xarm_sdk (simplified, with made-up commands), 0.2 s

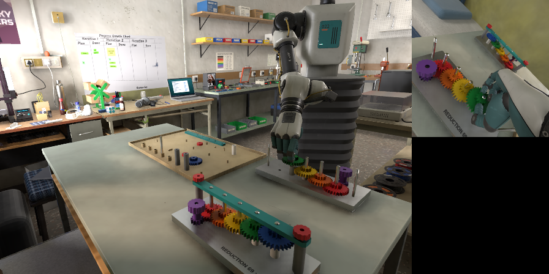R 592 -213 883, 6 6 -100, 94 -35 3, 12, tips 16 27 106, 17 65 108, 6 44 67, -10 42 60, -22 40 55. Base. Camera 1265 -348 1160, -94 -16 -30, -16 99 -3
arm.set_servo_cartesian([592.1, -212.7, 883.0, 178.1, -4.6, 69.6])
arm.set_gripper_position(108)
arm.move_thumb(16.5, 27.1, 105.7)
arm.move_index(17.5, 64.6, 107.9)
arm.move_middle(6.4, 44.0, 66.9)
arm.move_ring(-10.0, 41.7, 59.7)
arm.move_little(-21.8, 40.0, 54.6)
base.move(0.0, 0.0, 0.0)

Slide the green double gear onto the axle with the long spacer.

arm.set_servo_cartesian([593.1, -213.6, 881.2, 178.0, -4.6, 69.6])
arm.set_gripper_position(92)
arm.move_thumb(16.2, 28.2, 105.2)
arm.move_index(17.8, 61.5, 106.9)
arm.move_middle(6.4, 44.0, 67.0)
arm.move_ring(-10.1, 41.8, 59.1)
arm.move_little(-21.3, 40.4, 54.2)
base.move(-0.1, -0.1, 0.0)
